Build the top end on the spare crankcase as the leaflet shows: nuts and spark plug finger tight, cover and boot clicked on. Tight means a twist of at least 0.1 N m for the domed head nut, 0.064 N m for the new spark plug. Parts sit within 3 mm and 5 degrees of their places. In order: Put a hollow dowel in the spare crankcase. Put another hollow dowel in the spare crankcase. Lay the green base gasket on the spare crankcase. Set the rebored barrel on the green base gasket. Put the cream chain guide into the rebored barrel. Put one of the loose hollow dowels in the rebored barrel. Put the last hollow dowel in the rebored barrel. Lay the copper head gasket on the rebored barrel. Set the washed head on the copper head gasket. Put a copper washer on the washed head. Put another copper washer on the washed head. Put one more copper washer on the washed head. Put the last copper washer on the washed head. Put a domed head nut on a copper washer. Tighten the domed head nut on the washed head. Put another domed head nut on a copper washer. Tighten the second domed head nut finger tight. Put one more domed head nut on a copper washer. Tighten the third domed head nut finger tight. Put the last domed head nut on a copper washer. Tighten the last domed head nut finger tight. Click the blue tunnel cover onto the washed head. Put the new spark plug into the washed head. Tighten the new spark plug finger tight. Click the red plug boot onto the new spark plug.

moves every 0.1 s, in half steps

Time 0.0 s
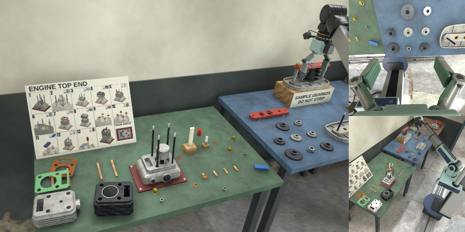C533 R652614534500600500594500535096e652566510

hold
R500496500
R500484500e500484500
R500466500e500466500
R500446500e500446500
R500436500e500436500
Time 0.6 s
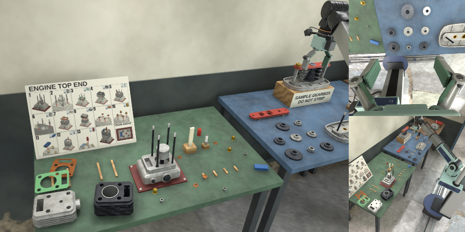C533 R652609534500600500594500535096e652562510

R500434500e500434500
R500438500e500438500
R500440500e500440500
R500442500e500442500
R500446500e500446500
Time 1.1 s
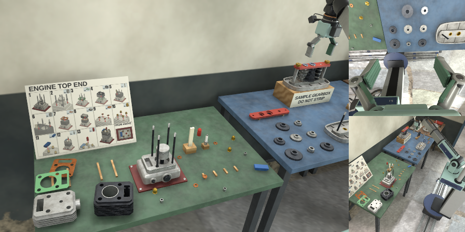C533 R652597534500600500594500535096e652549510

R500458500e500456500
R500474500
hold
R500498500
hold
hold
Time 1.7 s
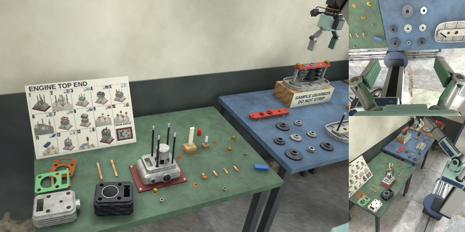C533 R652591534500600500594500535096e652543510

B500503500
B500514500
B500529500
B500544500
B499553501
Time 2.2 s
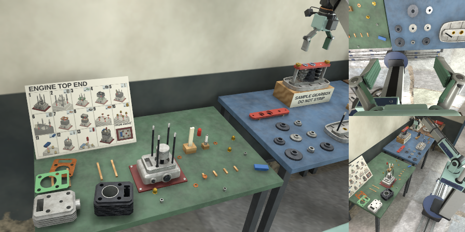C533 R642591530500600500594500535096e642543507

B499556501
B500553500
B500545500
B500532500
B500516500
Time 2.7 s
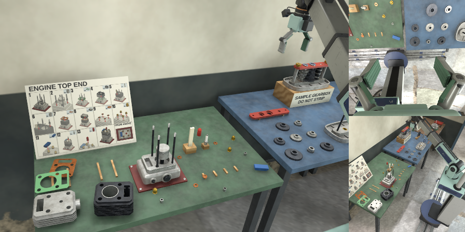C533 R618591521500600500594500535096e618543497

hold
hold
hold
hold
hold
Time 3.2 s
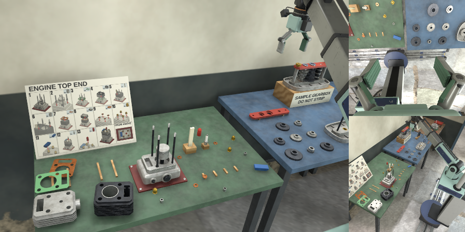C533 R617591520500600500594500535096e617543497

hold
R466500487498492499500
R428504474496482498500
R386518457495468498500
R361534448495458498500
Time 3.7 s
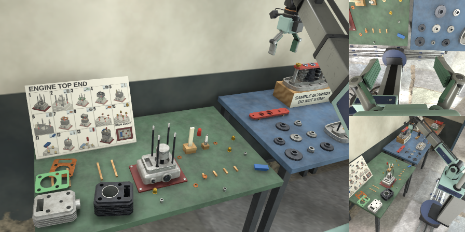C533 R607591517501600499591500543096e609544495

R350550443495450498500
R347558441496444498500
R347562441500440500500
R348564442501438503500
R348566444501434503500
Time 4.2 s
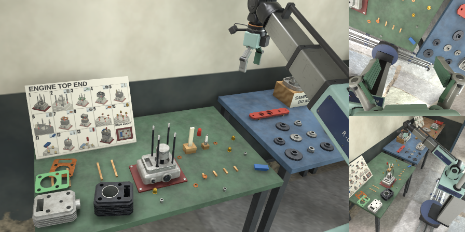C533 R576603505503600498567500574096e581554484

R349568444499432502500
R349572444498432499500
R352574443498432495500
R352576443496434489500
R354578444497434483500
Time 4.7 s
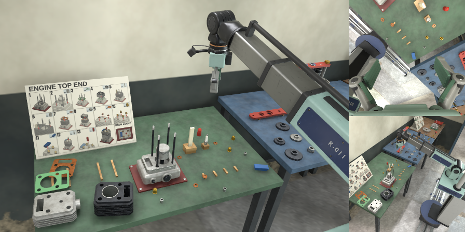C533 R542620492508600499520500598096e552567473

R356582445497436477500
R359584447500438471500
R363590448502444466500
R370596452505448460500
R391598459508456459500
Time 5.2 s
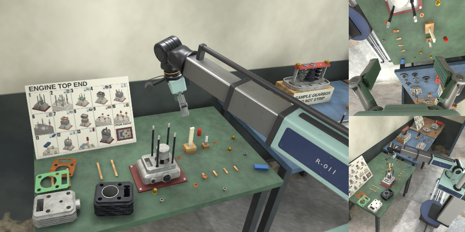C533 R513638481531595507478500597096e517585460

R416594468509466462500
R449566481507478475500
R476536491
hold
hold
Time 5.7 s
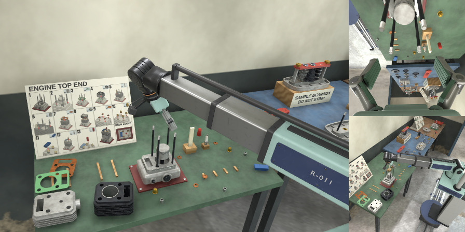C533 R505649478542589516465500594096e499599453

hold
R499470513500520504491
R495446531498542508483
R487458558498564519500
R480496579496578527500
R478538587499584535500
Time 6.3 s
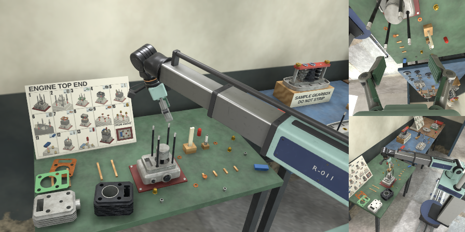C533 R503643485537593503494499600079e499592466

R478560582504586539491
R478570571509588537500
R479574565512590532491
R479578561512592521500
R480584554507592510490
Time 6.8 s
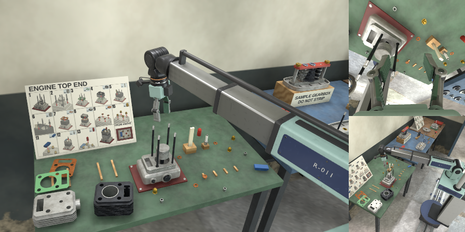C533 R499656500513599493550500587062e507601485

R480586548496592498500
R481586542484590491491
R482584536472586485500
R480584528460582482490
R479582521448576485500
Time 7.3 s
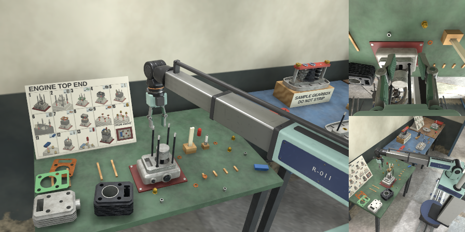C533 R495673509509597478592501539042e504618504

R477582512440572488500
R477582503434570494500
R473584492434568501492
R471584476439564508500
R471578463449558510500
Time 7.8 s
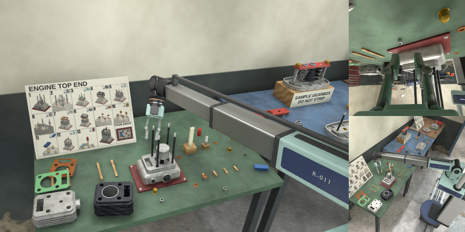C533 R489693509489575435599500484028e508645525

R480554467465540508500
R489528480482522505500
hold
hold
hold
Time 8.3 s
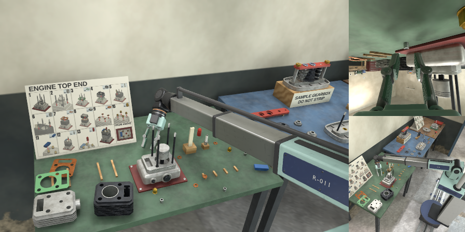C533 R486699505474564428594500466028e513657525

hold
R495508491
R492516483
R489522475
R488524473
R489524471
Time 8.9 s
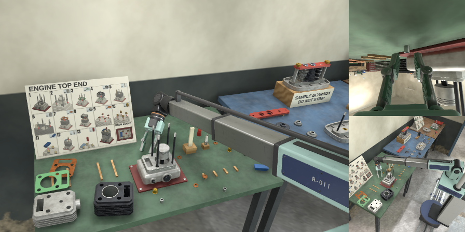C533 R485703501474564428594500466028e512659522

R490522474
R495516482
hold
hold
R500500500500500500478
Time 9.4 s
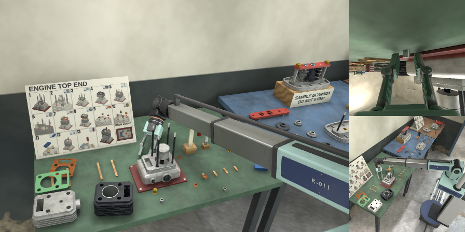C533 R484705498474564428594500466028e511662519

hold
hold
hold
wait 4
R503464499500504500500
R505424498500506500500
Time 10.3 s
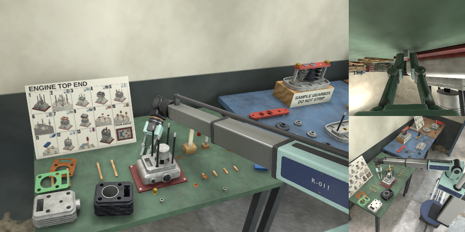C533 R484705498474564428594500466012e511661519

R514382493500510500500
R524362487500514500500
R532352482500516500500
R540350479500518500500
R547350475500518500500
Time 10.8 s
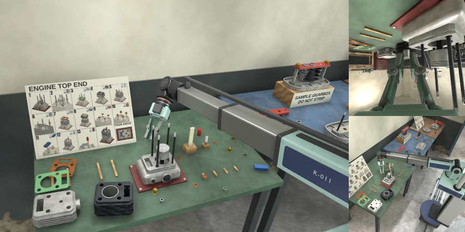C533 R488680496468565431591500458012e520636514

R555354472499520502500
R563360467497518501500
R571372464497516501500
R569418465498514499500
R560466470500510500500
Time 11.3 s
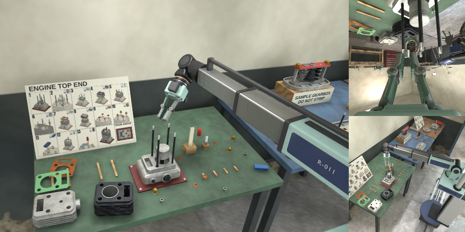C533 R502650490459565436584500446012e537612504

R538498480
hold
R506504496
hold
hold
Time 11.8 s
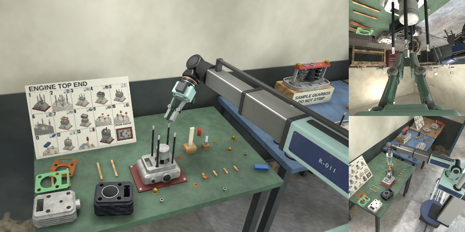C533 R507650487457565437583500444012e542612501

hold
hold
R498500499
R495500496
hold
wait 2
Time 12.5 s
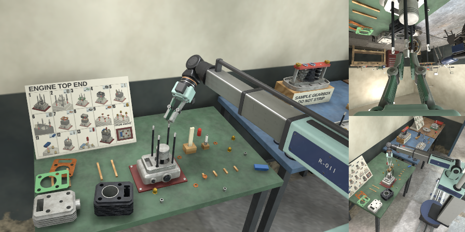C533 R506650486457565437583500444012e542612500

hold
R500512500
R500520500
R500520500
hold
R500504500
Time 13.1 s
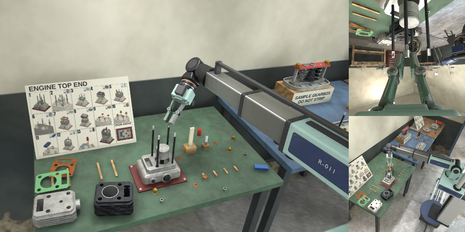C533 R506652486457564437583500444012e542614500

hold
hold
R500532500
R500564500
R500596500
R499608502
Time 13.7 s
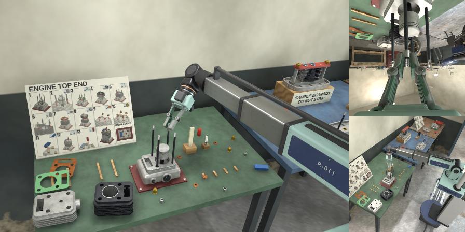C533 R506659486457564437583500444012e542622500

R500612500500502500500
R500610500
R502598501
R501582503
R502560501
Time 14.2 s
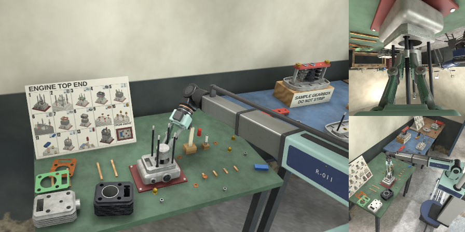C533 R506682486457564437582500443011e542641501

R500546500
R500528500
hold
hold
hold
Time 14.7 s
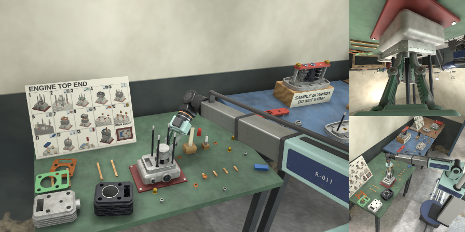C533 R506688486457564437582500443011e542646501

R500500500500500500514
R500500500500500500506
hold
hold
hold
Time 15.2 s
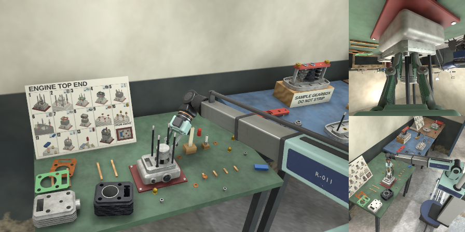C533 R506688486457564437582500443017e542646501

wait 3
R518482528503500499500
R535460553506500496500
R543418564514500489500
R539382553525496483500
R526354530539478476500
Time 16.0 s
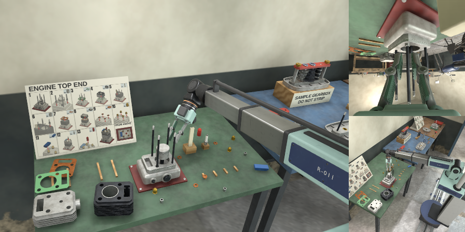C533 R512677495460570441583500444017e545633506

R517340512550456472500
R511340496555438475500
R513342482556426477505
R521356459555420486500
R531380437550414492500
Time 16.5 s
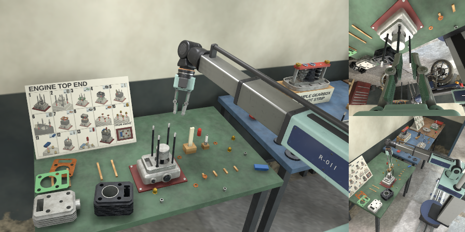C533 R516645495492593464598501481017e533593493

R542440414543410498500
R551504398536406503500
R555564398524404505500
R557598405514402504500
R553616417501402498500
